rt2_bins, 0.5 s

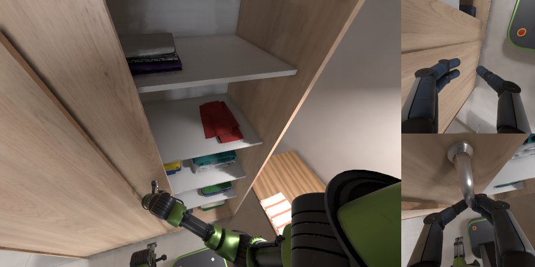R 446 122 1052, 55 -8 -83, -14 -99 1, 0, tips 0 -7 142, 12 4 144, -12 13 146. L 254 218 767, 50 0 -87, -87 0 -50, 29, tips 0 24 145, 12 -22 147, -12 -23 147. Base. Head -14 46. Camera 110 -20 1814, 67 -17 -72, -25 -97 0

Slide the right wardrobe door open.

0 127 139 128 128 128 128 255 128 128 128 128 128 128 128 128 128 128 128 128 128 128 128 197 128 128 128 128 128 128 128 128 128 128 128 128 128 128
